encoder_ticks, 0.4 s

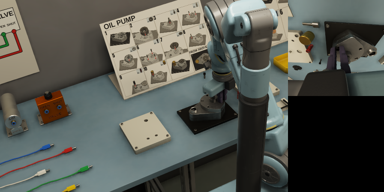R joints -26 21 -42 129 11 43 121, 422 -60 70, 0 -1 -100, -26 97 -1, 8. Torso joints 437. Camera -518 540 972, 75 -25 -61, -40 -91 -12
1752,2285,1568,3516,2176,2541,3425,8,437

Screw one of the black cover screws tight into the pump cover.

1743,2288,1555,3518,2190,2544,3467,0,437
